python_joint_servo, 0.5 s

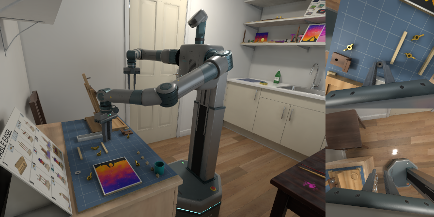R joints 90 78 -91 138 90 -90 -15, 392 -380 1016, 0 0 -100, -97 26 0, 30. L joints 67 8 -78 60 66 -86 -10, 710 29 821, 0 0 -100, 87 50 0, 21. Torso joints 763. Base. Camera 950 983 1324, -51 -80 -31, -85 52 5
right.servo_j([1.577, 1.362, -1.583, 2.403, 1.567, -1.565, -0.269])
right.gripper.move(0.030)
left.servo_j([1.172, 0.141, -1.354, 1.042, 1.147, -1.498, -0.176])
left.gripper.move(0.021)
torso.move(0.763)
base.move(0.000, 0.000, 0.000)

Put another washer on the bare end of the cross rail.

right.servo_j([1.578, 1.365, -1.583, 2.405, 1.567, -1.565, -0.270])
left.servo_j([1.226, 0.233, -1.469, 1.572, 0.859, -1.496, 0.129])
left.gripper.move(0.000)
